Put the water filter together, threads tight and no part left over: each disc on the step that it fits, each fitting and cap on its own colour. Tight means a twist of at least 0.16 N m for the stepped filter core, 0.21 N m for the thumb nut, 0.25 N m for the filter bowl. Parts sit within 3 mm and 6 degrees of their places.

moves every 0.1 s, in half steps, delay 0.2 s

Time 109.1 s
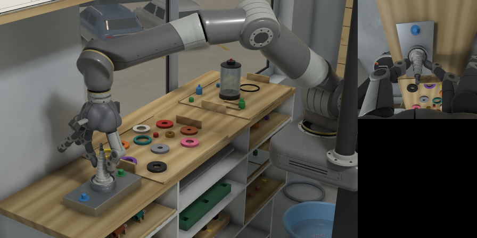C524 R450680590499600499417500555031t500471676i530625657m500526678r470624657e547591603

R500500500500402500500
R500500500500402500500e494494521
R500498502502400500500
R500498500502400500500
R498500500500402500500
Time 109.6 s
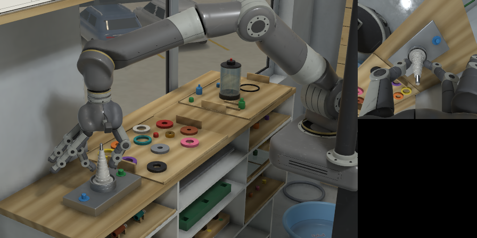C524 R451680589500600499407500463031t500471676i530625657m500526678r470624657e545588610

R498500502500402500500
R500498500500402500500
R502496500500402500500e494496519
R502498500500402500500
R502500500500408500500
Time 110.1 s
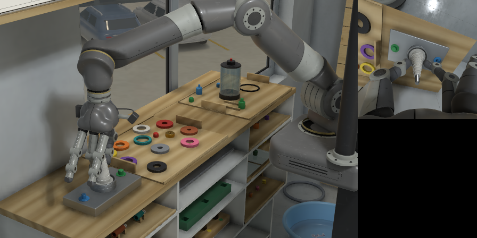C524 R451679589500600500479500402031t500471676i530625657m500526678r470624657e543587617

R500500502502420500500
R500500502500440500500
R500500500500458500500
R500500500500478500500
hold
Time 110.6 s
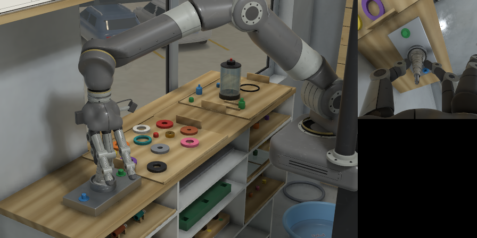C524 R452679590500600500551500414031t500471676i530625657m500526678r470624657e542586623

hold
hold
R500500502500500500500t500505500m500495500
hold
Rt500505500m500495500
Rt500500499m500499500
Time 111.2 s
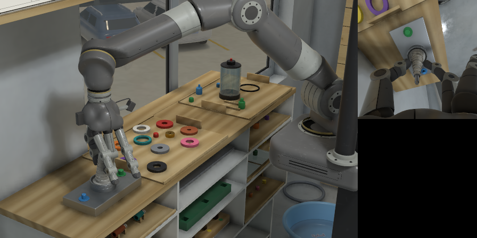C524 R452679590500600500557500418028t500473676i530625657m500524678r470624657e541586623

Rt500503499i500499501m500494498r500499501
Rt500507498i500496504m500488496r500494505
R500500500500508500500t500510497i500491507m500485494r500493506
R500500500500522500500i500491507r500492506
R500500500500540500500t500510497i500492506m500485495r500492506
R502500500500558500500i500492506r500492506
R502500500500572500500i500492505r500492505e507500477
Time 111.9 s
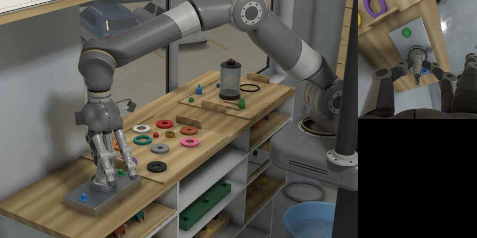C524 R452680590500600500550500413022t500476676i530617663m500521678r470618662e541586623

R500500502500580500500i500492505r500492505
R500500500500586500500i500492505r500492505
R500500500500588500500t500509497i500492505r500492505
R500500500500588500500i500492504r500492505
R502500500498586500500i500496502r500492504
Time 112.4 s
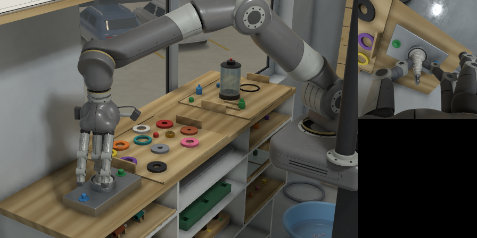C524 R451680589500600500482500402022t500476676i530606671m500522678r470606670e543587618

R500500502498586500500i500497501e509502477
R500500500500586500500i500497501
R500500500500588500500r500498501
R500500500500588500500i500497501
R500500500500588500500
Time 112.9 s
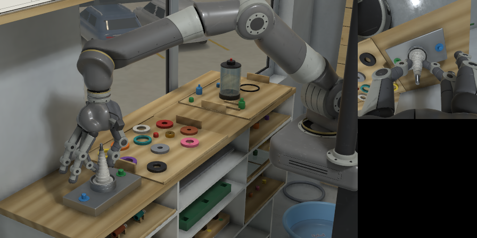C524 R451680589500600500414500449022t500476676i530597675m500522678r470596676e545588612

R498498502500588500500
R499498506500588500500
R501500508500588500500e507510473
R503500508500588500500
R505502508502588500500
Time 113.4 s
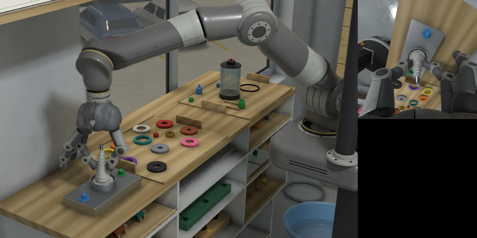C524 R450679589500600499408500539021t500477675i530595676m500522678r470595676e547591604

R505502506500588500500
R504502504500590500500
R504502504500590498500
R502502502500588500500e505520469
R502504500500588500500
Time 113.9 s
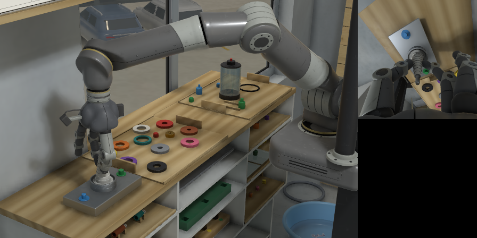C524 R450679590499600500461500592021t500477675i530595676m500522678r470595676e548593599

R504504500500588500500
R502504500500588500500
R502504498500588498500
R500504498500588498500
R498504500500588500500e501534470
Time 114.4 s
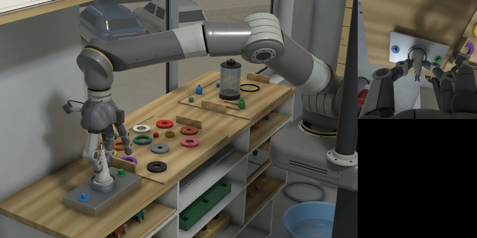C524 R451679591499600500544501590021t500477675i530594676m500522678r470595676e550598592

R500506500500588500500
R500506500502588500500
R498506504502584498500
R496506504500578498500
R499506506500564500500
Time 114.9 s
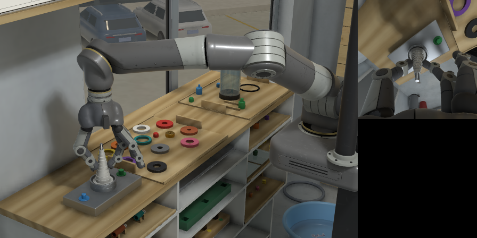C524 R452679590499600500596501526020t500477675i530594676m500521678r470595676e550606584

R499504512502548500500
R502504514502532500500
hold
hold
R500498502500500500500
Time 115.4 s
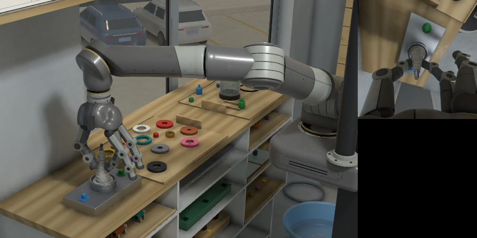C524 R452679588499600500596501473017t500478675i530594676m500518677r470595676e550611581

hold
hold
hold
R502500504
Rt500505499m500492497
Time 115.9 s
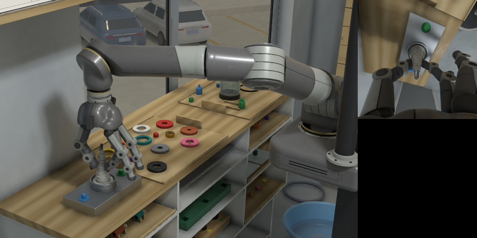C524 R452679588499600500596501472017t500478675i530594676m500518677r470595676e550611581

Rt500501500m500498500
Rt500499500m500501500
Rt500498500m500503500
Rt500497500m500504500
Rt500495500i500504498m500507500r500504498
Rt500490500i500515492m500509500r500516491
Ri500520489m500508500r500522487
Rt500496500i500520488r500521486
Ri500516489r500515489
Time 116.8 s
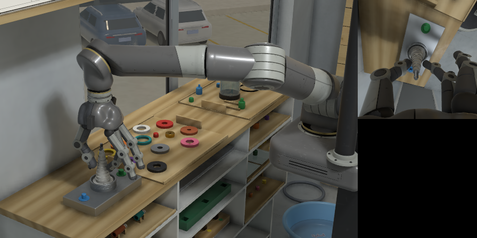C524 R452679588499600500596501472033t500470676i530603672m500527678r470604672e550611580

Ri500510492r500509493
R500500504i500506495r500505496
R501502506i500503497r500502498
R501502508500500498500i500502498
R503502510r500501499
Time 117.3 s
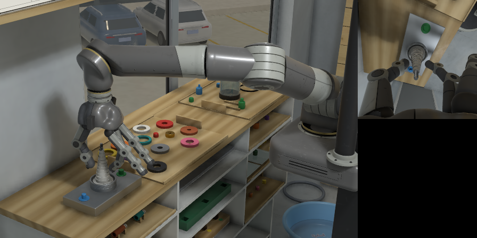C524 R452679588499600500596501472040t500467676i530623659m500530678r470624658e550611580

R501504510502500498500i500504497r500504496
R501502508502496500500
R498502504500484500500i500503497r500504496
R500500500500468500500i500501499
R500500502500452500500
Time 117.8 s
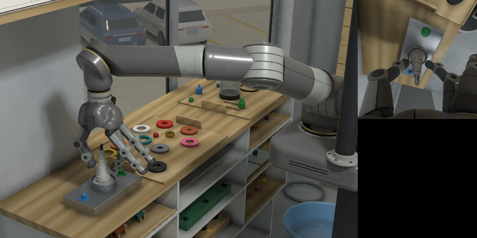C524 R452680591500600501597500475040t500467676i530625657m500530678r470622659e550610582

R502500500500440500500
R500498500500430500500r500504496
R500498500500424500500
R500498500500424500500
R502498500500424500500r500503497
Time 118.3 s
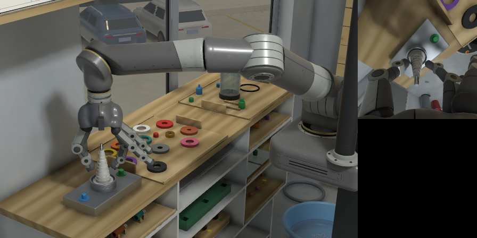C524 R452680591500600501595500531040t500467676i530625656m500530678r470622659e550604586

R502498500500422500500
R500500500500422500500e498482518
R500500500498422500500r500503497
R500500500498422500500
R500498500500422500500
